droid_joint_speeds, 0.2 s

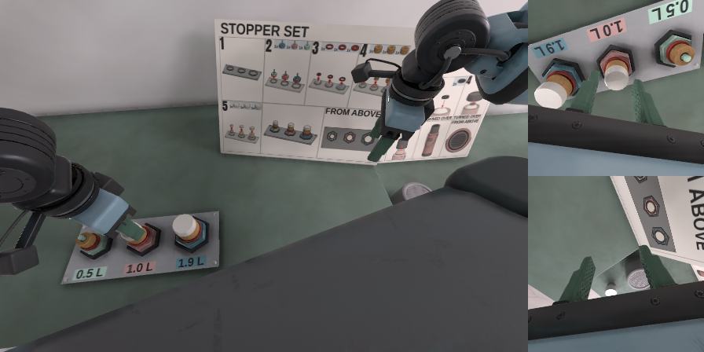R joints 134 77 -104 129 -84 90 0, 377 -349 119, 0 0 -100, 78 -63 0, 60. L joints 115 46 -90 129 90 -90 -140, 382 169 87, 0 0 -100, 68 73 0, 43. Torso joints 415. Base. Camera 175 -24 458, 51 -18 -84, -34 -94 0

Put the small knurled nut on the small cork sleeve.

[0.00, 0.00, 0.00, 0.00, 0.00, 0.00, 0.00, 0.45, 0.06, 0.09, 0.07, 0.03, 0.09, -0.06, 0.45, 0.61, 0.000, 0.000, 0.000, 0.00]
